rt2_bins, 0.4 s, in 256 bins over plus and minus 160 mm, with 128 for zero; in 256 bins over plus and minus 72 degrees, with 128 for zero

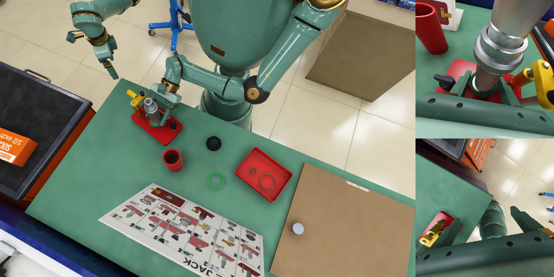R 389 -310 132, 0 0 -100, -60 -80 0, 110. L 448 -69 49, 80 4 -60, 4 -100 -1, 59. Base. Camera 660 321 853, -30 -21 -93, -58 81 1

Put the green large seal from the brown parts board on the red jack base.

0 128 128 128 128 128 128 0 128 129 130 128 128 128 134 128 128 128
